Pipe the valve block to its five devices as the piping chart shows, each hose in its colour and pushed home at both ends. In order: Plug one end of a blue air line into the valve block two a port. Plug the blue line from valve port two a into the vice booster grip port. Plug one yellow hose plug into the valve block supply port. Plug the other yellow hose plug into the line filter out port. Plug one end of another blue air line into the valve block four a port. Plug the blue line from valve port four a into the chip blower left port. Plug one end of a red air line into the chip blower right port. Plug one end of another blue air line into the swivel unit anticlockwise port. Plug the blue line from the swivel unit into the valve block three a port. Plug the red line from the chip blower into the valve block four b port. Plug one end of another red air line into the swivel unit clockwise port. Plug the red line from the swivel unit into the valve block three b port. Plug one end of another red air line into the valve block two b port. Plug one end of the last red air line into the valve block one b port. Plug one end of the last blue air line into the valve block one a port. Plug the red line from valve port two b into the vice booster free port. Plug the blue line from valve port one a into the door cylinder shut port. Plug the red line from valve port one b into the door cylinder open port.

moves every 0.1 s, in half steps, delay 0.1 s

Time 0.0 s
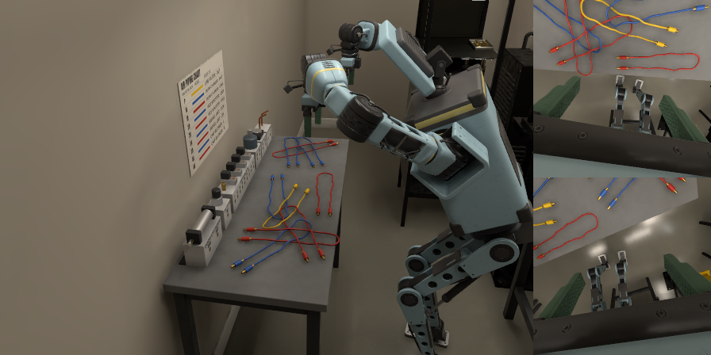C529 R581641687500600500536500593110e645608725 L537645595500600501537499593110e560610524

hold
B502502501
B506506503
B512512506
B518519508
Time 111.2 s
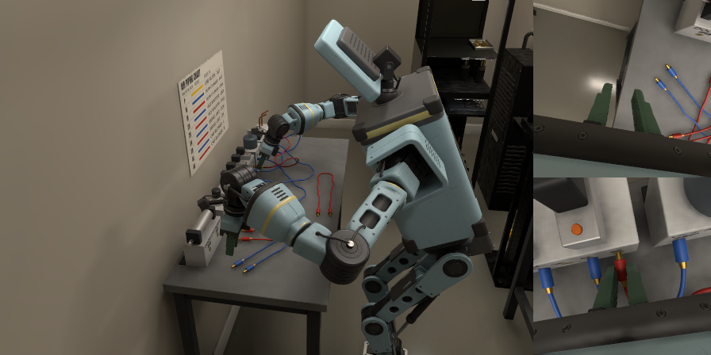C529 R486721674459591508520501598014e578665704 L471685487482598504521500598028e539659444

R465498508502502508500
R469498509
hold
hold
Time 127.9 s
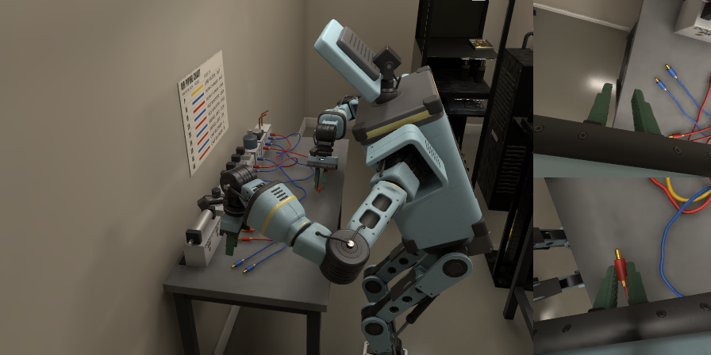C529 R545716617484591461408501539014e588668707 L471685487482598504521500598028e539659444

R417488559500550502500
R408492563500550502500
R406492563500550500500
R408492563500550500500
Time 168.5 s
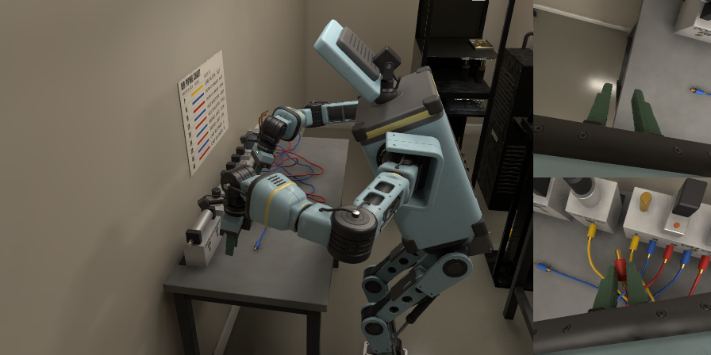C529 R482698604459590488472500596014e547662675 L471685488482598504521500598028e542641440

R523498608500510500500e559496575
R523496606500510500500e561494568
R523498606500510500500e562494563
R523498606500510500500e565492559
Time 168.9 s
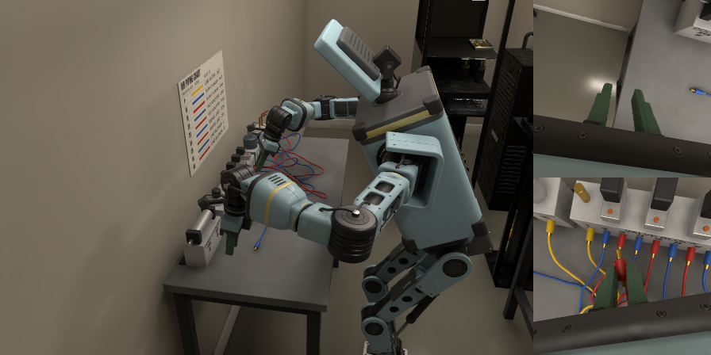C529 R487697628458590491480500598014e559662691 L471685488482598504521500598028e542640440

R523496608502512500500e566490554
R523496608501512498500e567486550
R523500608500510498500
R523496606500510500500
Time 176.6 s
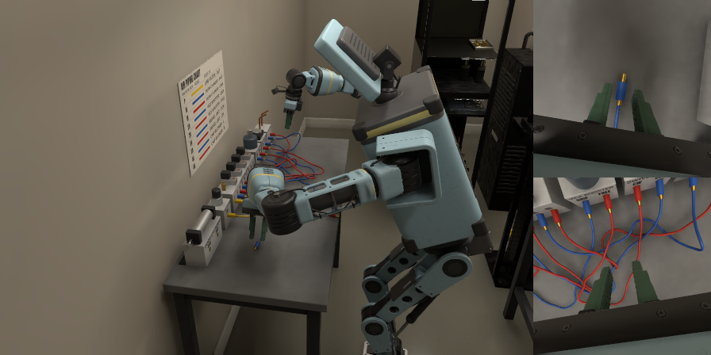C529 R520686702483599504522500598029e603649715 L486723547487591460405500531028e507662495

L500522500502498500472e500504502
L500512502
L500504500500500500500
hold
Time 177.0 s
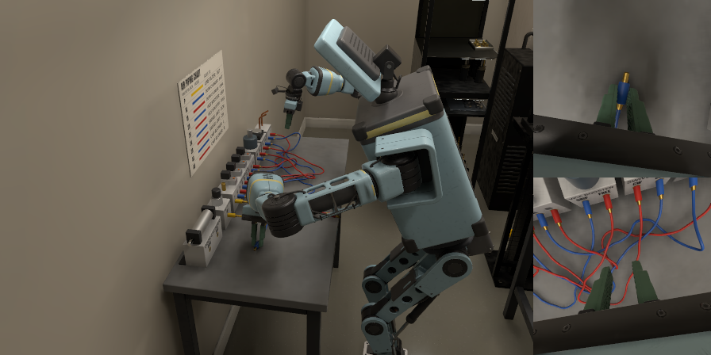C529 R520686702483599504522500598029e603649715 L485728547487591461404499529014e508664495

L502502500500502500500
L500494500500508500500
L500484500500514500500
L498466500500526500500
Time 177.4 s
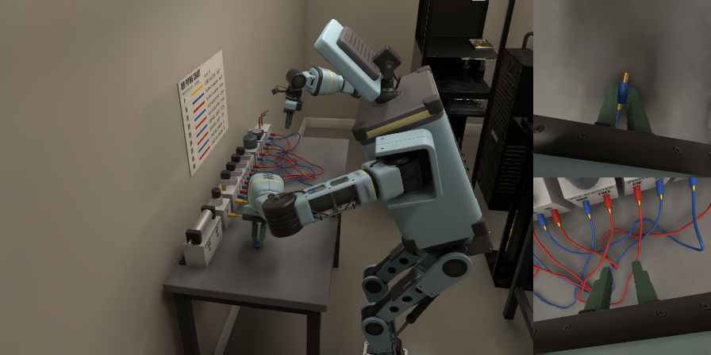C529 R520687702484599504522500598029e603649715 L485728547486591461405499531013e508664495

L494452499500538498500
L484450502500550498500
L476458504500560500500e498460476
L466472506500566500500
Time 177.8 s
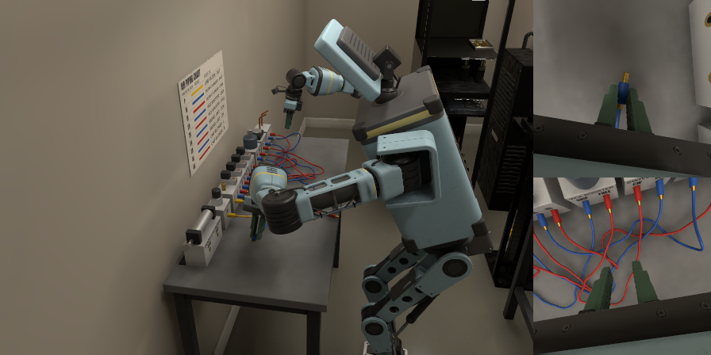C529 R520686702483599504522500598029e603649715 L484719548477591466417499556013e507658491

L459482508500570500500
L455488509500572500500
L453492511500572500500e509480467
L455502511500570500500e511484467
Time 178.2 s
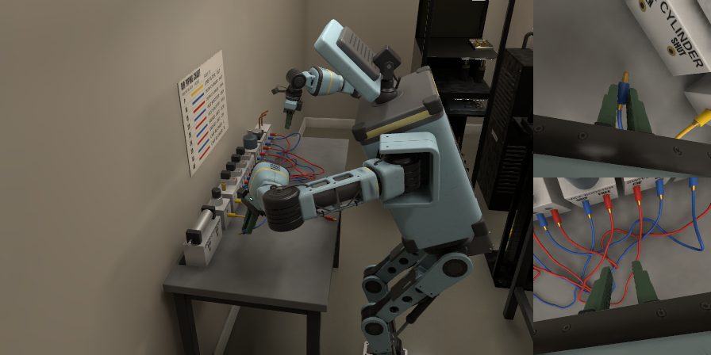C529 R520687702483599504522500598029e603649715 L476714550462591482455499589013e508652485

L457510508500568500500e511492469
Re502494501 L464522506500560500500e512502473
L470526505500550500500e510506479
L478522503500534500500e507506486
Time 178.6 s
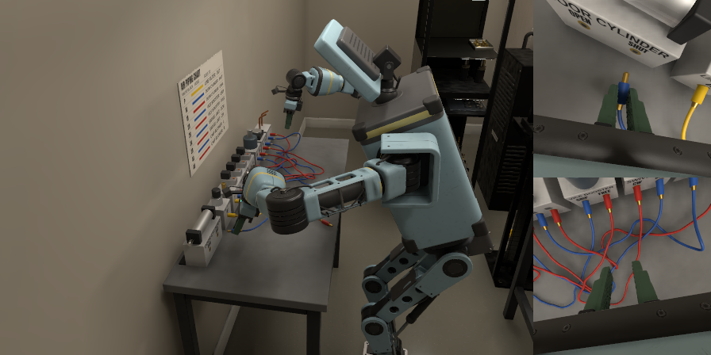C529 R520687702484599504522500598029e603649715 L467716552458591501503500600013e510650479

L488518501500520500500e504506491
L494510499500510502500
hold
hold
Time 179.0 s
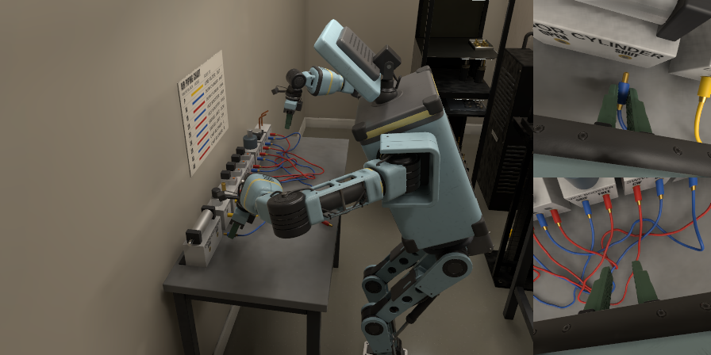C529 R520687702484599504522500598029e603648715 L464720552458590509521500598013e511652477

hold
hold
hold
hold
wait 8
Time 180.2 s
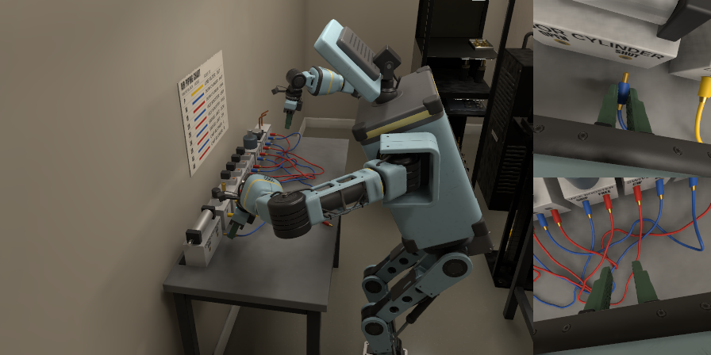C529 R520687702483599504522500598029e603648715 L464720552458590509521500598013e511652477

hold
L493500497500502498500
L485500495501504498500
L483498496
L485500497500502500500
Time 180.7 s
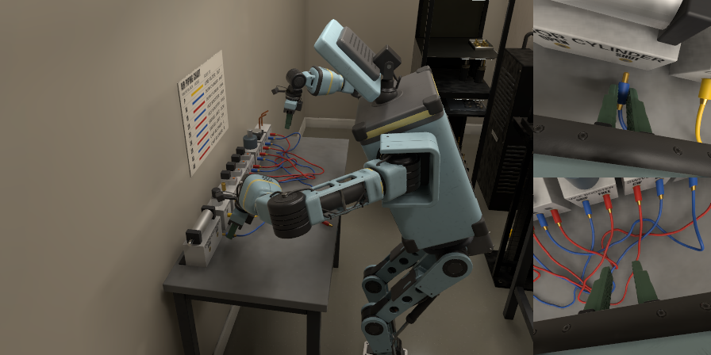C529 R520687702483599504522500598029e603648715 L462720552459591510522499598013e511651477

L485500499
L488500501
L488500503
L484500504
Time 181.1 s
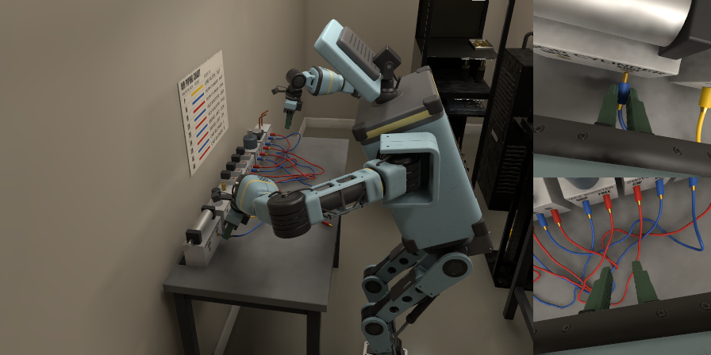C529 R520687702483599504522500598029e603648715 L459720552459591510523499597013e511652477

L479500505500502502500
L471500507501502504500
L469500507501500506500
L465500508
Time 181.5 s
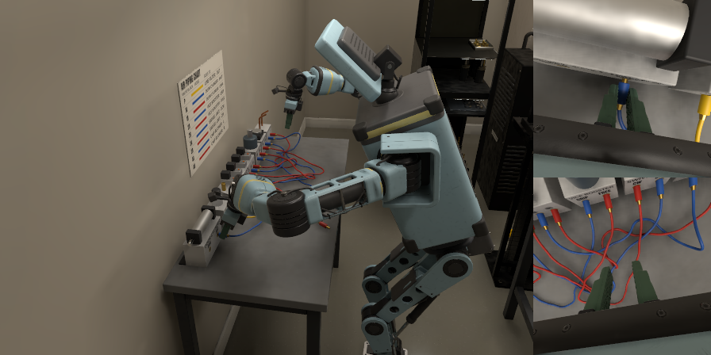C529 R520686701483599504522500598029e603648715 L456720552459591510523499597013e510652479

L471500507
hold
hold
hold
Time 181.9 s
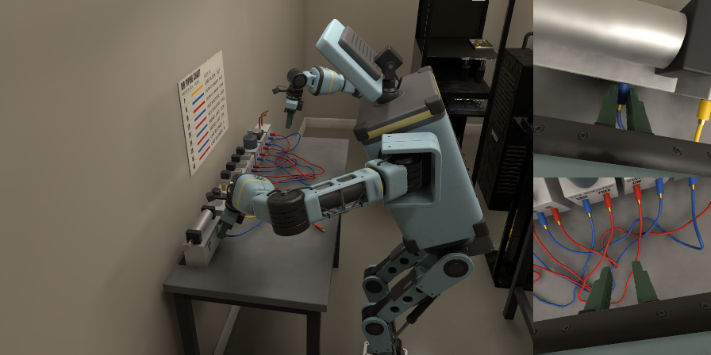C529 R520686701483598504522500598029e603648715 L455720552459591510522500598013e510652480

hold
L484500504503502505500
L494500501502502501500e501492496
L499500502500502500500
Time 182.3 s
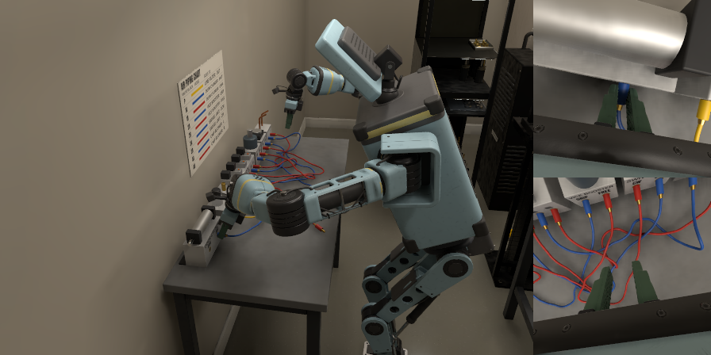C529 R520686702483599504522500598029e603648715 L455720552459591510522499597013e510652480

L502500501500502500500
L502500501500502500500
hold
hold
L502500501500502500515
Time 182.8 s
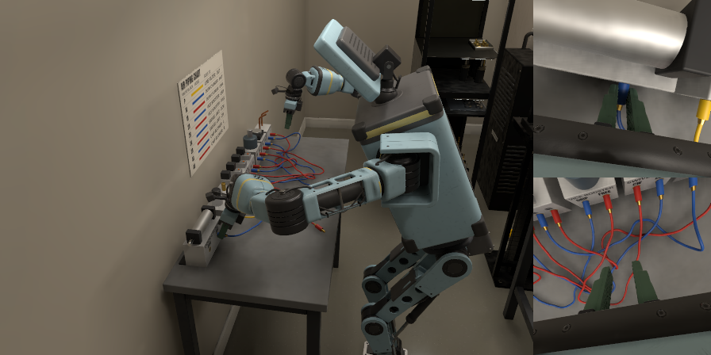C529 R520687702484599504522500598029e603648715 L455720552460591510522499597013e510651480

hold
hold
L501498498
L501490498
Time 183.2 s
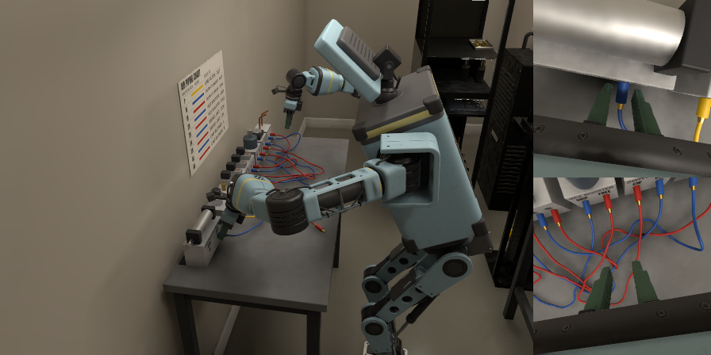C529 R520687702483599504522500598029e603648715 L456720553460591510523499597028e510651480

L506480499
L516464496
L525450494
L539438491500498500500
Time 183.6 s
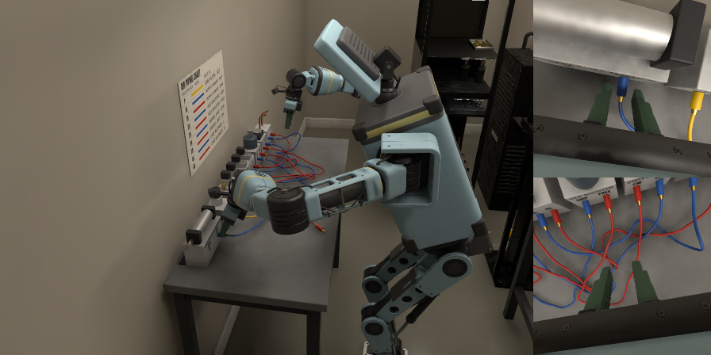C529 R520687702483599504522500598029e603648715 L458714552460591510523499597028e510649478

L551438488
L557444489e515468468
L553454490
L541468490
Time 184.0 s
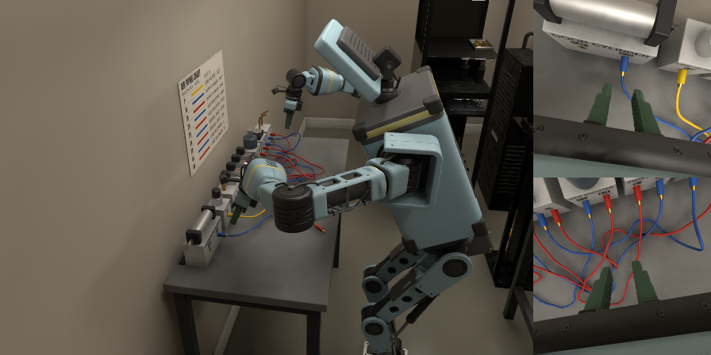C529 R520686702483599504522500598029e603648715 L469701550459591510523499597028e513643471

L525480494
L512492497
hold
hold
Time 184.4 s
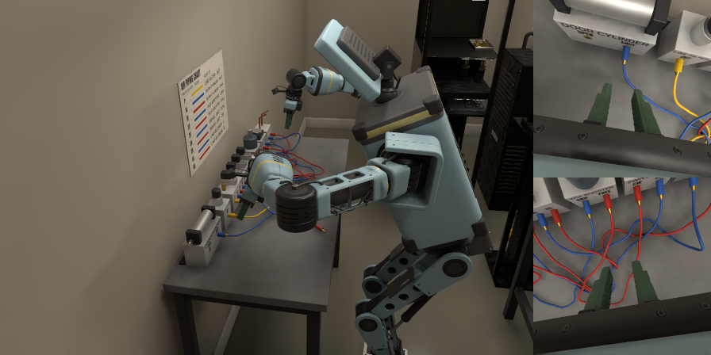C529 R520687702483599504522500598029e603648715 L474698548459591510522499597028e515641469

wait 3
B499502500
B499507500
B499513500
B499518500
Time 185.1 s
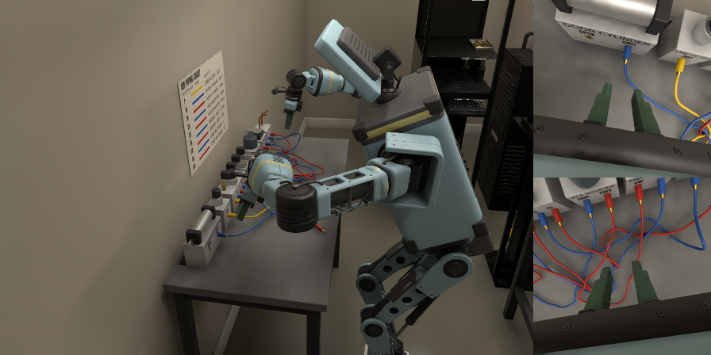C529 R520687700483599504522500598029e603648714 L474698547459591510522499597028e515641467

B499523500
L500500498 B499527499
B498531499
B498533500
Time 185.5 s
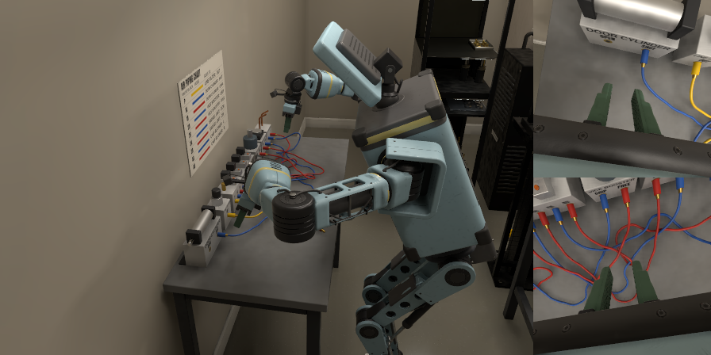C529 R518687690483599504522500598029e601648705 L472698537460591510523499597028e513641458

B498535500
B498536500
B497537500
B497536500
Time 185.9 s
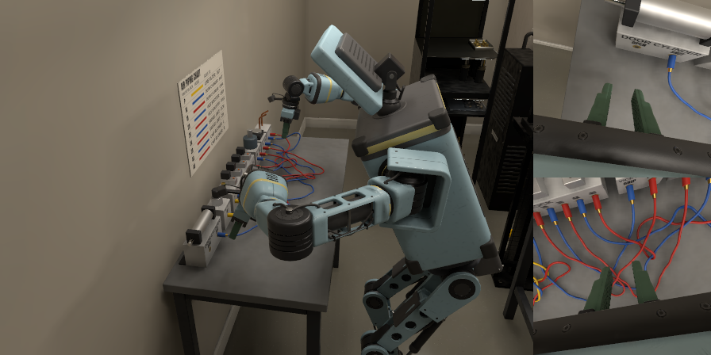C529 R515687675483599504522500598029e599648690 L469698522460591510523499597028e510641444

B498535499
B498533499
B498531500
B499527500
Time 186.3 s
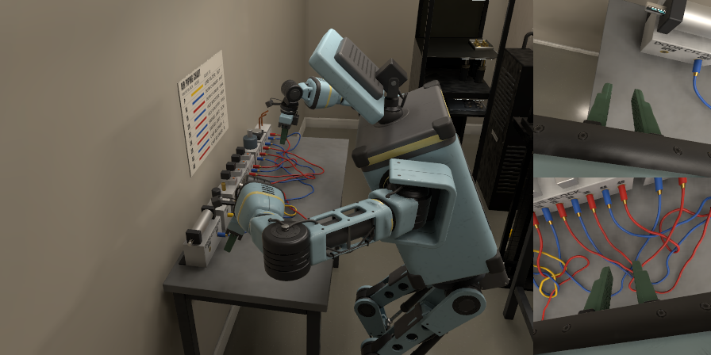C529 R513687660484599504522500598029e596648675 L466698507460591510523499597028e507641429

B499523500
B499519500
B499514500
B499509500
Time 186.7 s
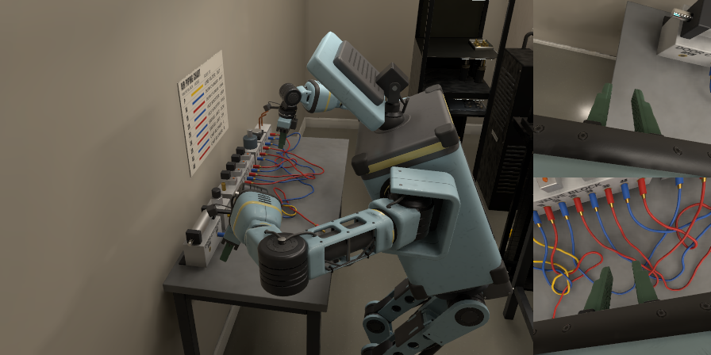C529 R511686651484599504522500598029e594648665 L465698497460591510523499597028e505641418

hold
hold
hold
hold
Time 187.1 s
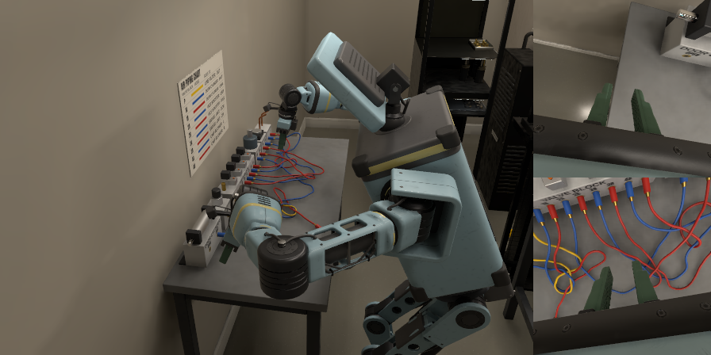C529 R511687649483599504522500598029e594648663 L465698496460591510523499597028e505641416

hold
R500500500500492500500 L500498490499500496500
R500500500500482502500 L499496480499500494500
R501500498501468504500 L496490458498500490500
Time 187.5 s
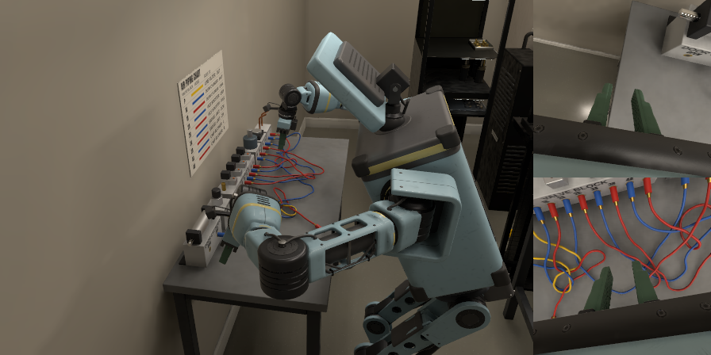C529 R511687649483599503518500598029e594648663 L464697495461592510523499597028e505641416

R504502489501456506500 L494486432497500488500
R511508471499444506500 L490480408497498488500
R519514450499436506500 L490478391497498488500
R526522428498434507500 L489478385497500488500e558490435
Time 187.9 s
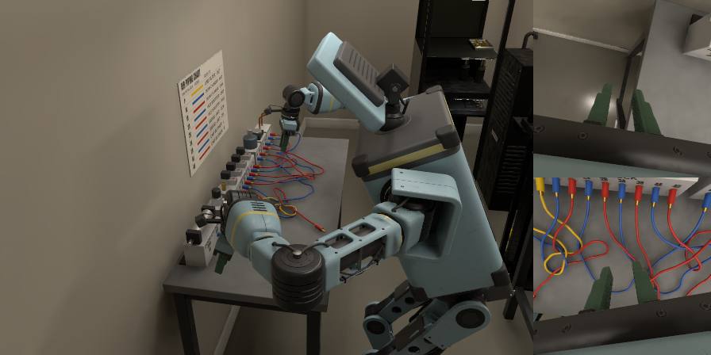C529 R512688645479598496482500598029e598648663 L463694479468595508522499598028e512640407

R532530410498436507500 L489478385497500488500e556490443
R536534401497436505500 L489476385497500488500e552494453
R537536399495436503500 L490478387497500488500
R537532397495436505500 L489476396498498490500
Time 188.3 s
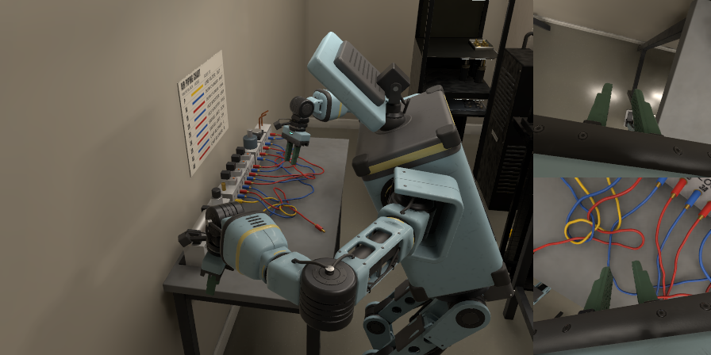C529 R520694625479597484438500579029e602649663 L461689454477597506522499597028e524639394

R539534394495436503500 L491482412496498493500
R539534394493436504500 L493488438497500495500
R539536394492436502500 L495492462
R539536396492436502500e455526490 L498496482500500498500
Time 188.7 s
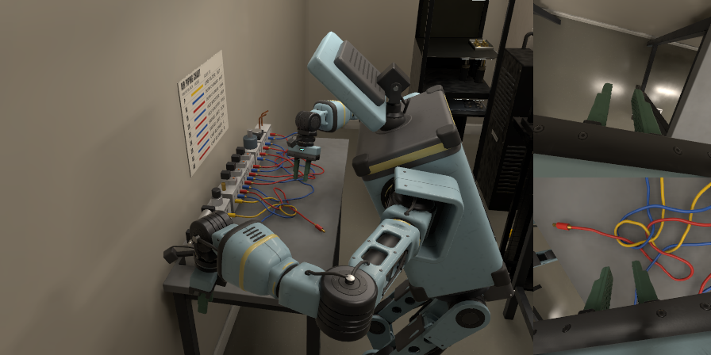C529 R528701603487595472409500541029e599653663 L459686437481598505522499598028e531639389

R537534397492436502500
R537534399494436499500
R536534403493436498500
R530536421493434498500
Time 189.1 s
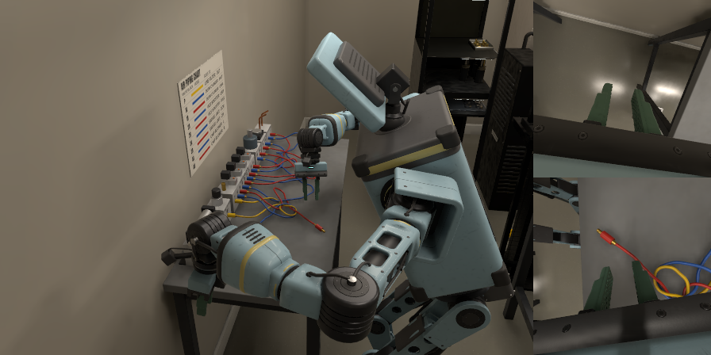C529 R536709580503593464400500494029e587660660 L459685435482598505522499598028e531639388

R523538441493434498500
R514534466493442498500
R506530484495450497500
R503522495495462497500
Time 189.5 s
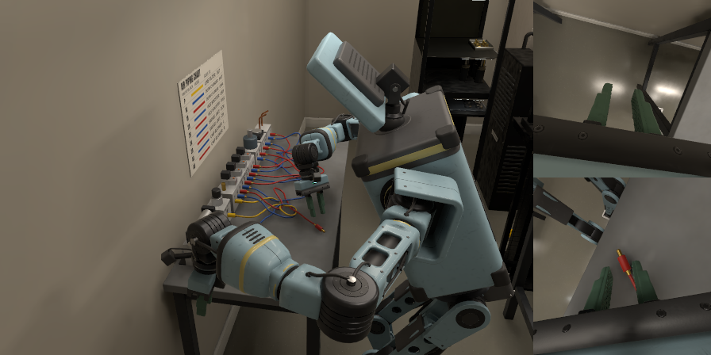C529 R540716570521591465413501450029e575669653 L459685435482598505522499598028e531639389

R502514500498476499500
hold
R500502500500498500500
hold
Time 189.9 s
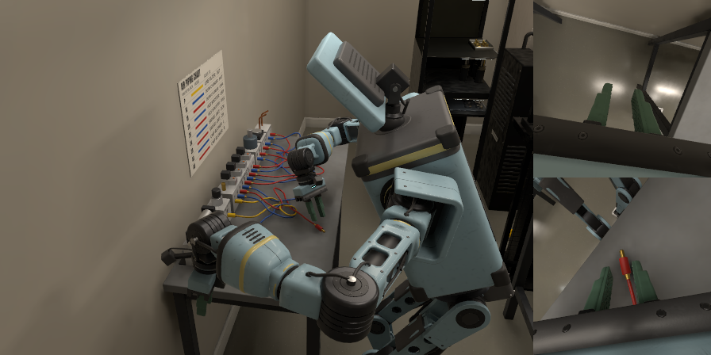C529 R541719569527590467422501437029e571671650 L459685436482598505522499598028e531639389

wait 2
R500510498508498506500
R499524496515496513500
R501538496516496517500
R501546498516496515500e491510490
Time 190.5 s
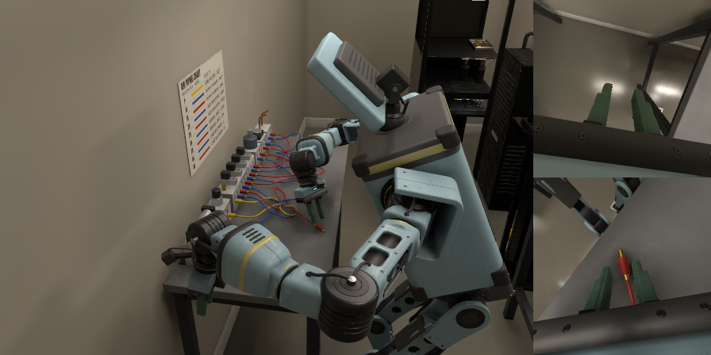C529 R541722569524593472423501436029e570672649 L459685436482598505522499598028e531639389

R501538498 L500500500
R498524500503500503472
hold
R500504500500500500500
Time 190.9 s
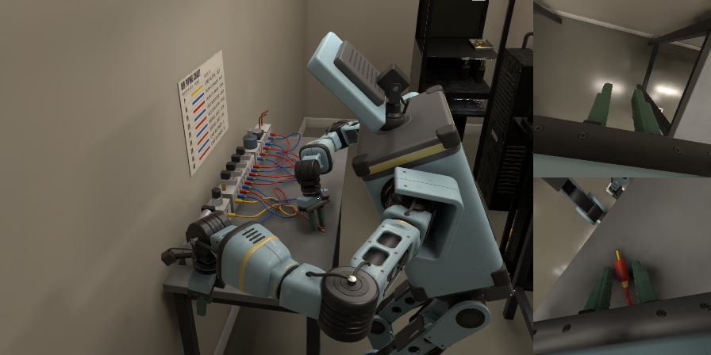C529 R541729568518596479424500435026e569674647 L459685435482598505522499598028e531639388

hold
R500500498
R500494498500506500500
R500482498498516500500
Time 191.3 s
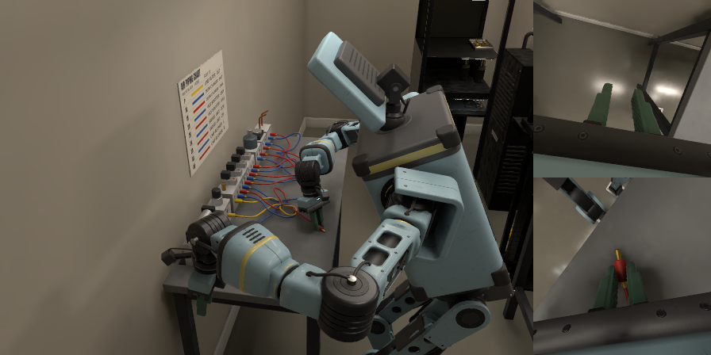C529 R541730569518596480424500435014e569674647 L459685435482598505522499598028e531639389

R498466500498528499500
R496452499498540499500
R486448491498550499500
R472454484496554499500
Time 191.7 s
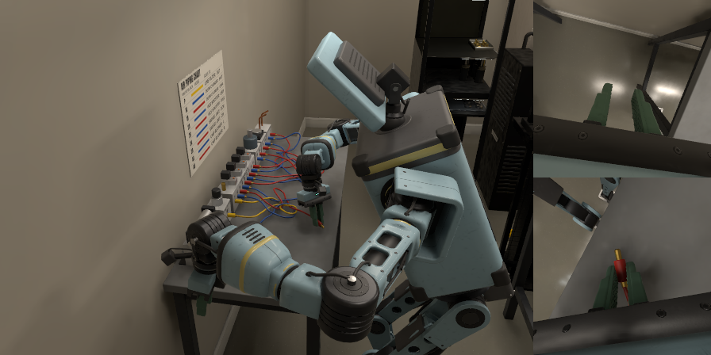C529 R540723568514596475413500451014e571672649 L459685435482598505522499598028e531639389

R453470474496552499500
R441482467496550499500
R432490463496550499500
R427494460496550501500
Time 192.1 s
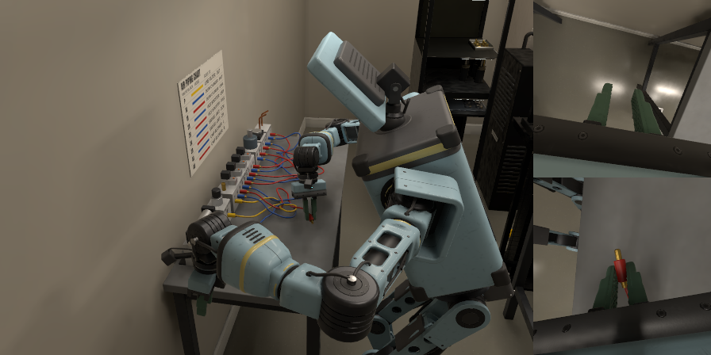C529 R531716563504595470401500488014e567672647 L459685435482598505522499598028e531639388

R427496460498548500500e454508464
R427496462498548500500e454506462
R427496462497548503500
R427496460497548503500
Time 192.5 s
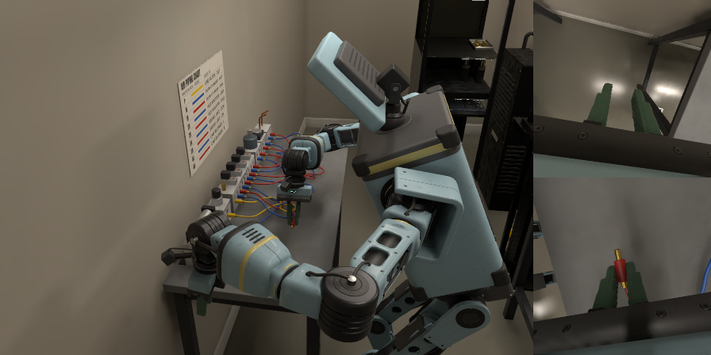C529 R516715555493595468403501524014e557674639 L459685435482598505522499598028e531639389

R427496460497548503500
R427496462499548502500
R427496462499548502500
R427496460497548503500
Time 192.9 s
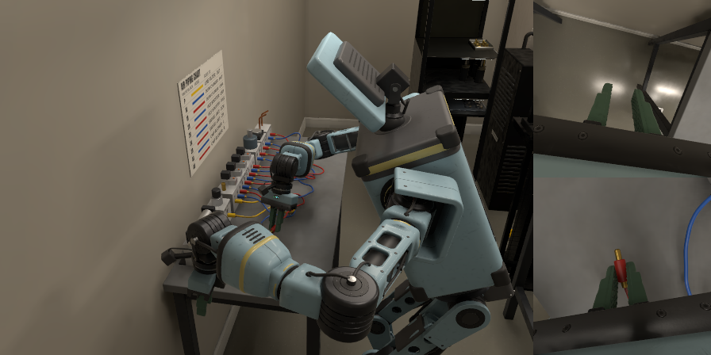C529 R500714546480594472418500557014e548677628 L459685435482598505522499598028e531639389

R429496459497548503500
R429496461499548504500
R427496462499548504500
R427496460499548504500
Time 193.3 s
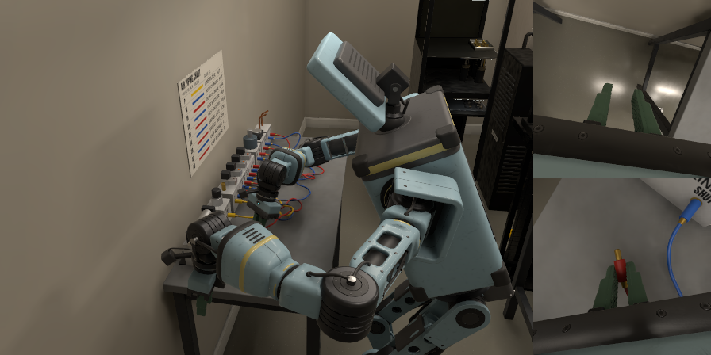C529 R484714538470593479443500582014e540678614 L459685436482598505522499598028e531639389

R430498463499548504500e468488425
R435504468499550504500e473486428
R443514477499552504500
R453524484499552504500
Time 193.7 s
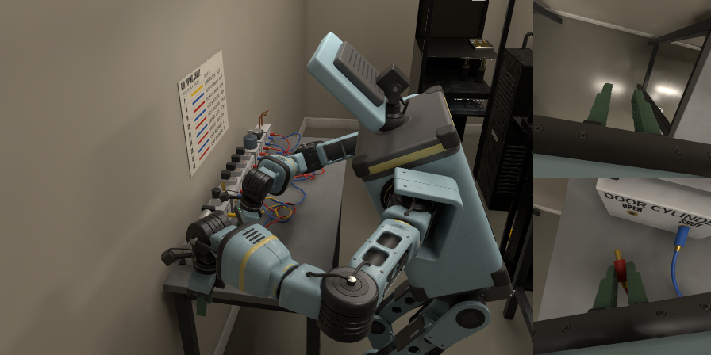C529 R469714531462592491477500597014e533675598 L459685435482598505522499598028e531639389

R466530494499548504500
R478532501499542504500
R486526503501532504500
R492518502500520502500
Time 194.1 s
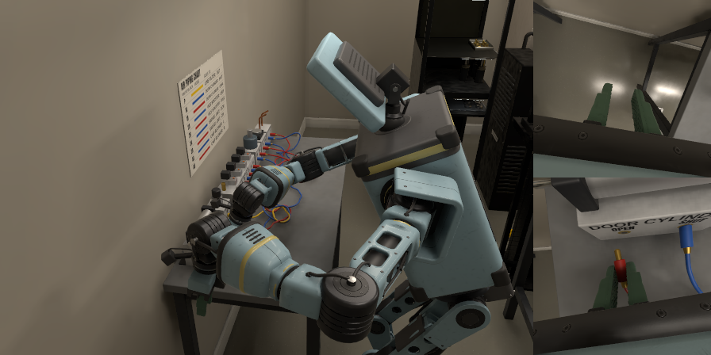C529 R461720529460591505512500599014e531677586 L459685435482598505522499598028e531639389

hold
hold
hold
R493500506500502502500
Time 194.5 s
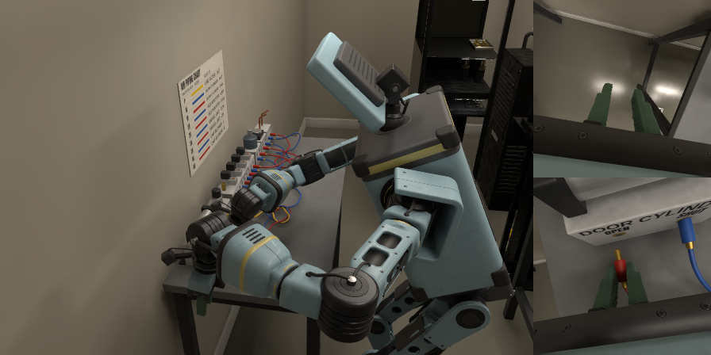C529 R460722529459591509521500598014e531677584 L459685435482598505522499598028e531639389

R488500511
R486500511499502502500
R488500509
R489500505
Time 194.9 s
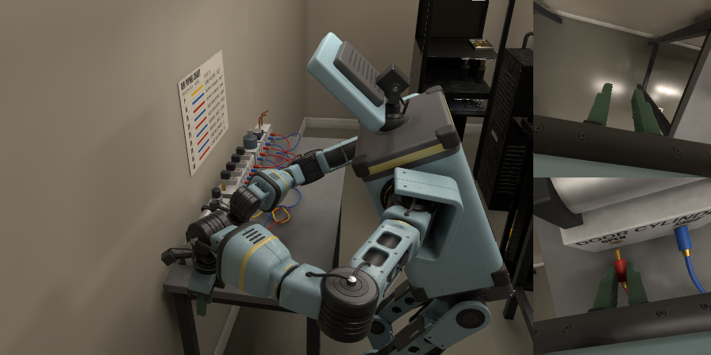C529 R458722531458590509522500598014e531677584 L459685435482598505522499598028e531639389

R488500503
R486500501
R482500504500500502500
R479498505501500504500
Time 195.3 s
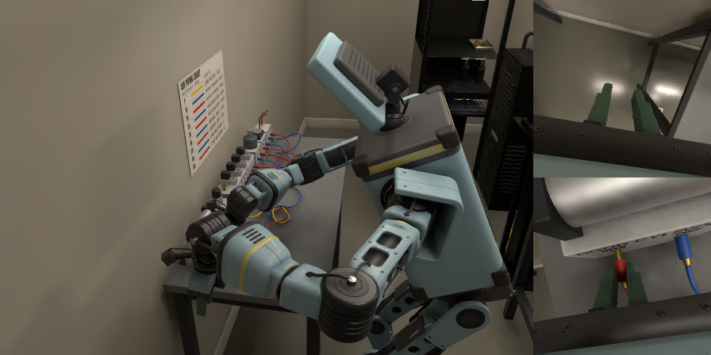C529 R456722532459591509522500598014e531677584 L459685435482598505522499598028e531639389

R471498507501500506500
R467498508501502506500
R465498510502502508500
R471498509
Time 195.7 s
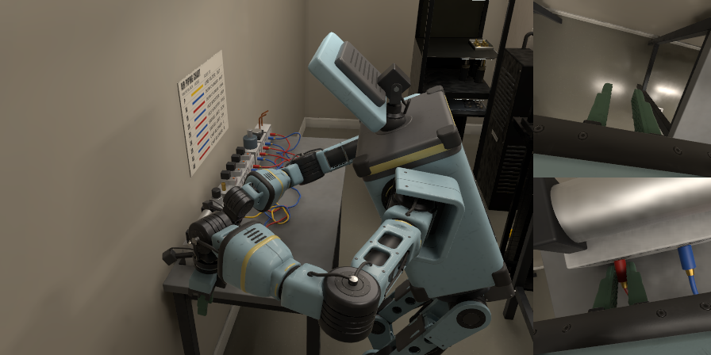C529 R453722532458590509522500598014e530675581 L460685435482598505522499598028e531639388

hold
hold
R483498506499500506500
R493498504499500504500
